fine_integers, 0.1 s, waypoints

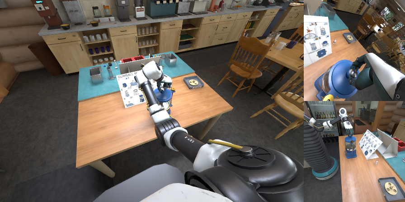R 558 -344 319, 0 0 -100, 25 -97 0, 23, tips 15 27 124, 24 65 126, 6 65 125, -10 43 56, -22 42 51. Base. Head -25 48. Camera 64 -36 839, 61 -28 -74, -42 -91 0
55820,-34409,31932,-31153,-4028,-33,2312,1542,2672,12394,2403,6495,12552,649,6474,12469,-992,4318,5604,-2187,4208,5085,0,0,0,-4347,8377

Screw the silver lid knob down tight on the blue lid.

55814,-34397,31960,-30990,5402,42,898,1758,4569,11815,2195,5440,12253,599,5665,12188,-1009,4302,5591,-2075,4032,5222,-9,-10,-8,-4321,8389
